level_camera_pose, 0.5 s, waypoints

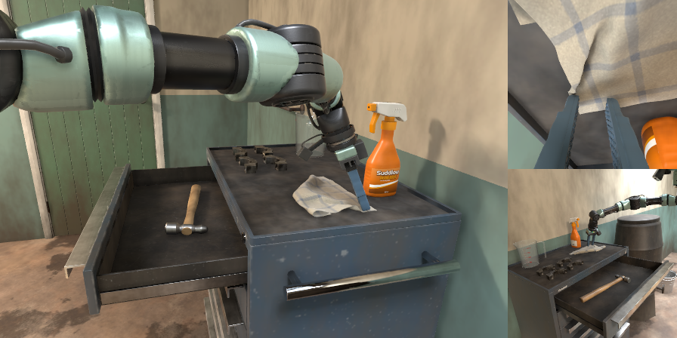R 247 282 663, 41 91 -5, 13 0 99, 27. Camera 405, 0 30 95, 100 -2 0
R562570416541591495513500599027

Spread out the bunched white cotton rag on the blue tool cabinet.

R562571416540591495513499599027
